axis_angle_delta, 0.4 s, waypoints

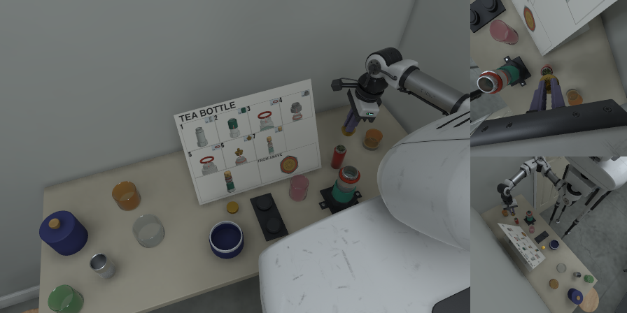R 645 -270 186, 6 16 -99, 94 -33 1, 10. Base. Camera 108 250 951, 59 -18 -79, -36 -93 -6

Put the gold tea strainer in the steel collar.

position: -8.9 4.8 2.6; rotation: 0.02 0.02 1.00 18.7; gripper: 0.6
